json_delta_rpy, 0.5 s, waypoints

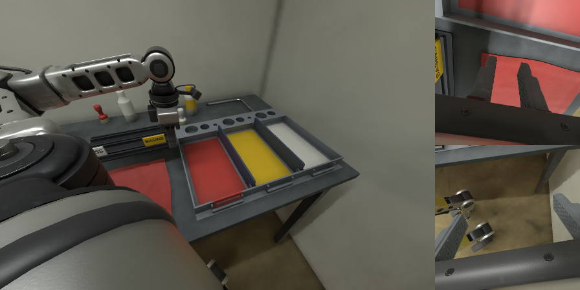R 378 -172 1046, 20 51 -84, 93 -36 0, 110. L 266 391 936, -7 4 -100, -48 -88 0, 28. Base. Head 42 42. Camera 102 56 1227, 55 50 -67, 67 -74 0

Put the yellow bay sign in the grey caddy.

{"right": {"position": {"x": 0.0, "y": 0.1, "z": 0.0}}, "left": {"position": {"x": -0.9, "y": 107.7, "z": -4.4}, "rotation": {"roll": -1.6, "pitch": -3.1, "yaw": 0.1}}, "base": {"forward": -0.1, "left": 0.0, "turn_left": 0.0}}
